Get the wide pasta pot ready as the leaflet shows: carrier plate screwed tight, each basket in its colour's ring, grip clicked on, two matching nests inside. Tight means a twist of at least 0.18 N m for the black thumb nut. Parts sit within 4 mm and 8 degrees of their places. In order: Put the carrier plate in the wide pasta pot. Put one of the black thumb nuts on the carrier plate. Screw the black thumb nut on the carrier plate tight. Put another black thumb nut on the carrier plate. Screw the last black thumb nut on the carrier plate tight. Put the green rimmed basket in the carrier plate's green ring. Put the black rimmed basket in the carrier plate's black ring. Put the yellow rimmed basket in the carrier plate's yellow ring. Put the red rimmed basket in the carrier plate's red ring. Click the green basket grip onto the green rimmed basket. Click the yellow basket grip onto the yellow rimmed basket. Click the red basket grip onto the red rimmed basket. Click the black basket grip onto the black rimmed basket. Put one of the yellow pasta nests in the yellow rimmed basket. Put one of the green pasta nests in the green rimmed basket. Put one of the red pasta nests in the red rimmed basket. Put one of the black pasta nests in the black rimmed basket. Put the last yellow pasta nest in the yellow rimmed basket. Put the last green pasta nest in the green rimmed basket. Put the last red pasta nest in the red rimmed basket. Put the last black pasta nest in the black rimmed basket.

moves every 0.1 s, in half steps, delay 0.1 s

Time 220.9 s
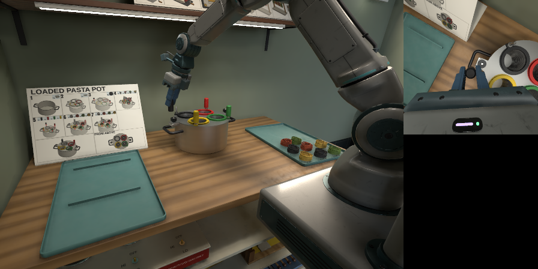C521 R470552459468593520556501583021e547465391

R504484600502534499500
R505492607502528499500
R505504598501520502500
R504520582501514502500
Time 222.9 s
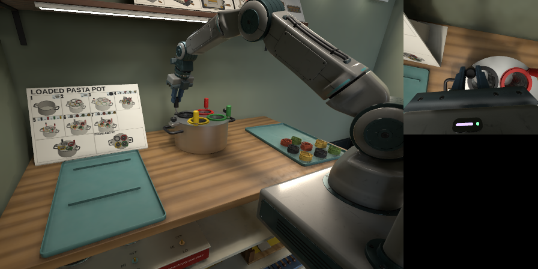C521 R471559489475593528576501565021e539482405

R500500500
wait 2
R500510500
R502520499
R499524498
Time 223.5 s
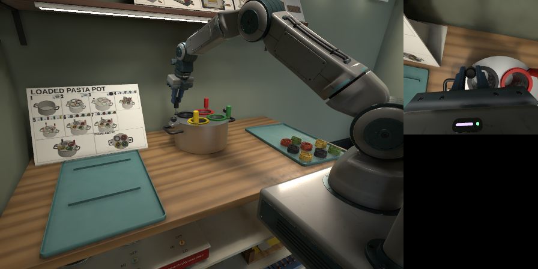C521 R471561489475593528576501565021e539482406

R500518500
R500514500
R500512500e492506497
R500510500
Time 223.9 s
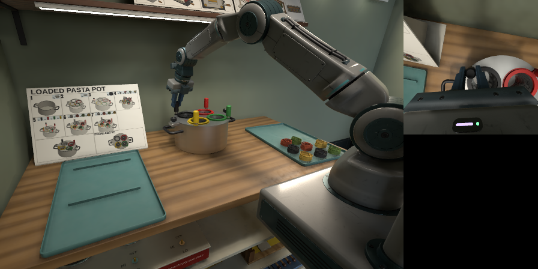C521 R471564489475592528576501565021e538484406

R499510498
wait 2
R500504500
R500500500
R500494500
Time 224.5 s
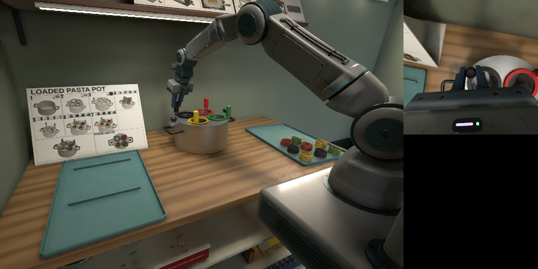C521 R471564489475593529576500565021e538484405

R500490500
hold
hold
hold
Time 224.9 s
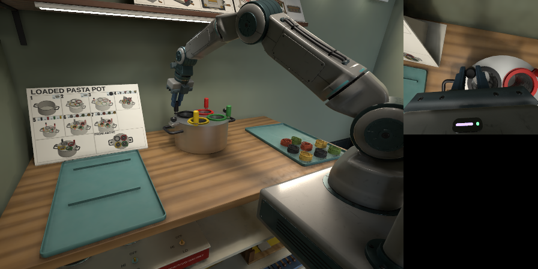C521 R471563489475593528576501565021e538483405

R501502502
R501504502
hold
R502504499
hold
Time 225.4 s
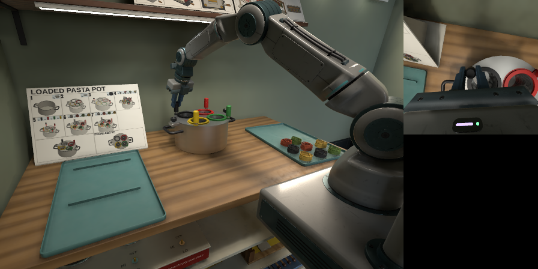C521 R471564489475593528576501565021e538484405

R500502500
R500502500
hold
hold
R500502500500500500517
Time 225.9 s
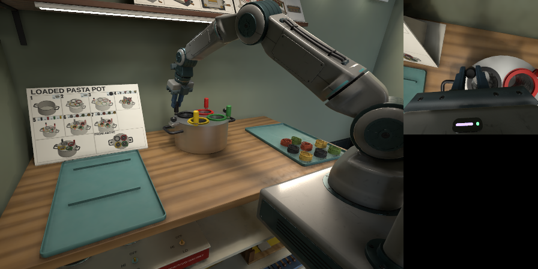C521 R471564489475592529576500565021e538484405

hold
hold
hold
R499502498
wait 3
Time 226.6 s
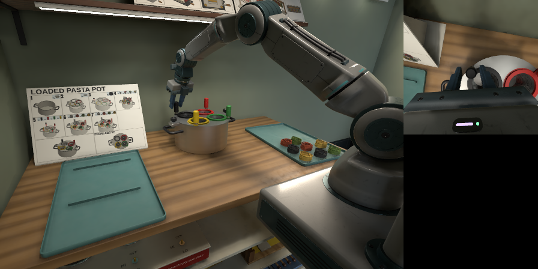C521 R471565489475592529576500565038e538484405

R500488500
R501470502
R520450499500502500505
R550440498
R582444496497506499512
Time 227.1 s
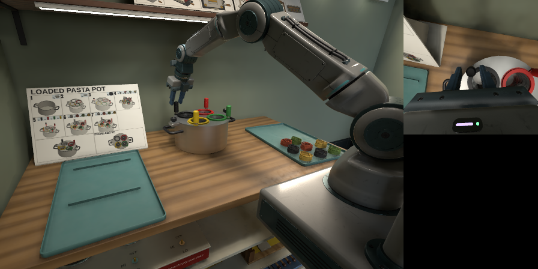C521 R473558489475592529576500565043e541478403

R602462495496510497500
R611482495496514495512
R615492493494516496500
R617496494494520496500
